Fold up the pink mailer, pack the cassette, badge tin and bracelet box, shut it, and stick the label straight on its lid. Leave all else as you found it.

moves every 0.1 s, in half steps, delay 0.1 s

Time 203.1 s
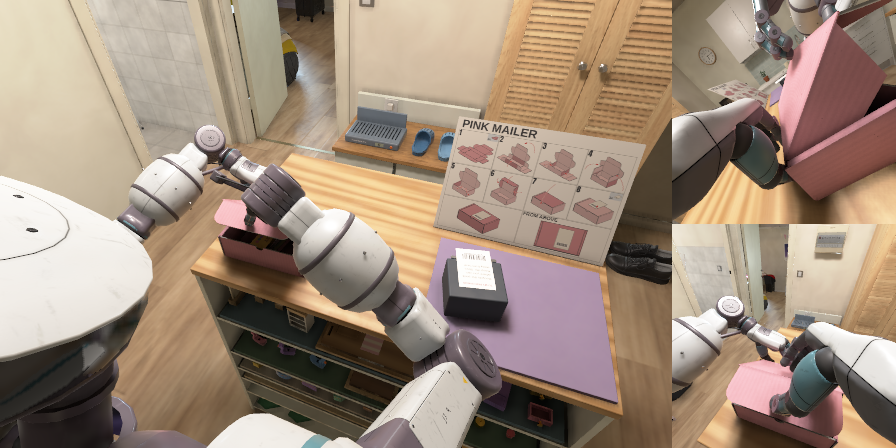C542 R450643422458586530534485593056t522520654i530596654m506596654e547664331 L452677461532594488412534534034t521469653i530414655m506414655e355662390

R503528510518500494500t499500499
R505524519 Li500501499
R506524521
R508524519498502501500e503502495
R509522518497502502500t499503500
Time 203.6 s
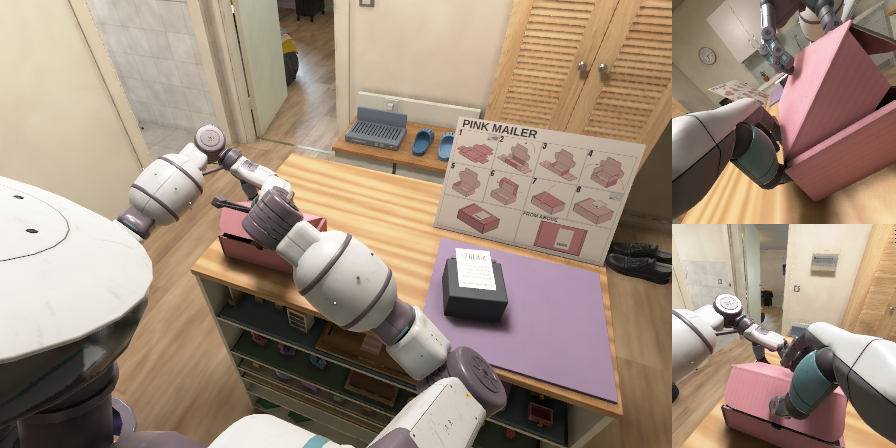C542 R451649426460584536534478591059t522517653i530596654m506596654e549667327 L452677461532594488412534533033t521469653i530416654m506414655e355662390

R507512512t499505500
R502506506500500500500 Li500499500
Rt499506500
Rt499507500 Li501499501
hold
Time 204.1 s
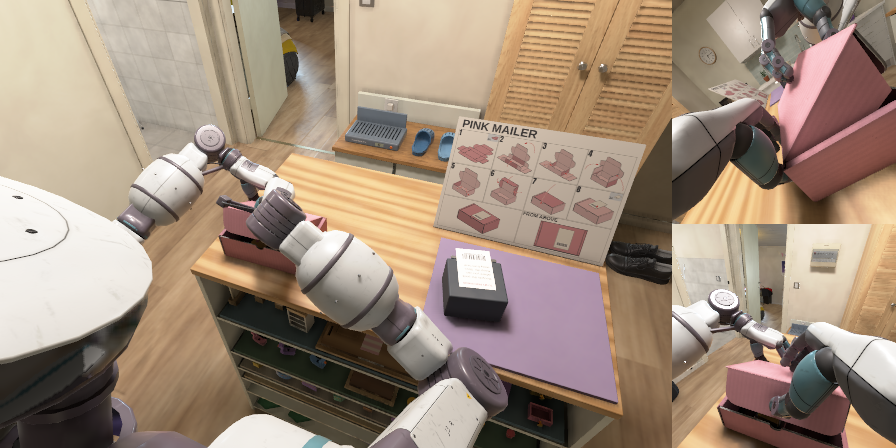C542 R452651427460585535534479592058t521518653i530596654m506596654e549667326 L452677461532594488412534533033t521469653i529415654m506414655e355662390

hold
Rt499506499 Li501499500
Rt499506499
R502504503t499506499
R502514503503500498500
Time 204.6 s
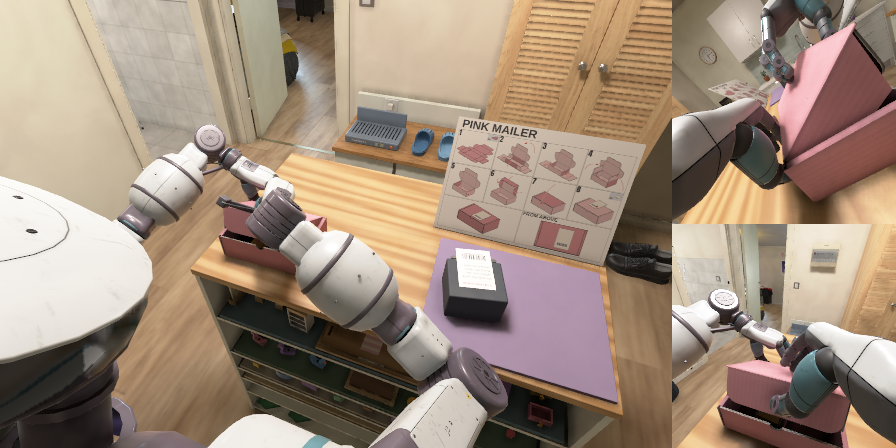C542 R452651428460585535534479592056t522520653i530596654m506596654e549667326 L452677461532594488412534533034t521469653i530415655m506414655e355662391

R501524502508500497500t499506500
R499528498513502494500
R497528492516502495500
R494522487512500496500 Li500500499
R494514487508500497500
